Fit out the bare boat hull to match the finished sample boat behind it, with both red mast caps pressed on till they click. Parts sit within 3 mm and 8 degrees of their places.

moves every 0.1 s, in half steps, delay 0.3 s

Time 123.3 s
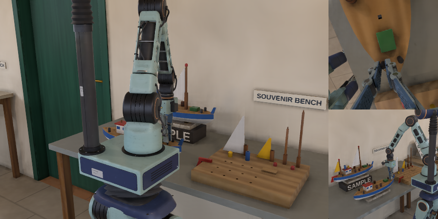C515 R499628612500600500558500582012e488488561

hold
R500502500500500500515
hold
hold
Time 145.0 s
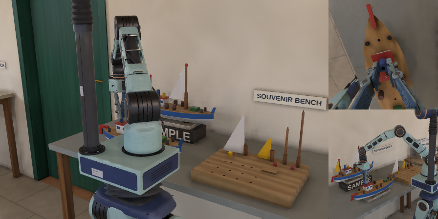C515 R441613659499600500557500582018e462505583

R500504500500500500515
hold
hold
hold
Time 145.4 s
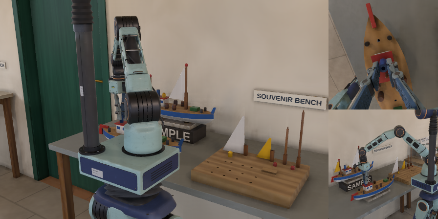C515 R441614659499600500557500582020e462505583

hold
hold
R500480500
R502462500
R511454495
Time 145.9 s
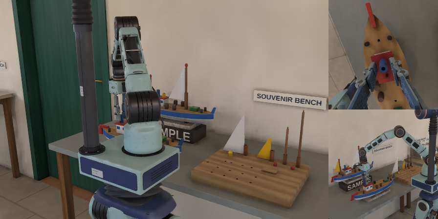C515 R441614659499600500557500582034e462505583

R526458489
R552474479500494500500
R577488468500488500500
R591502461500484500500
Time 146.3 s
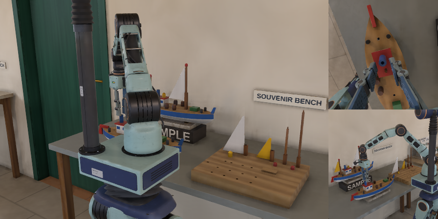C515 R444606658499600501557500582034e464501579

R597508459500482500504e538472470
R598512457498480500500e536478472
R595514458498480500500
R595518460500482498497
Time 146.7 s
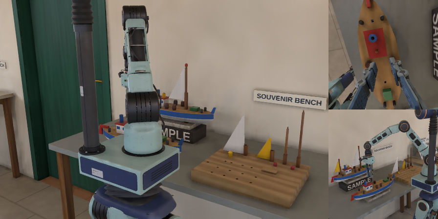C515 R463605650499600501548500588035e472494572

R597518459500482498500
R601518458500482498500
R599520459500482500500
R599520459500480500500
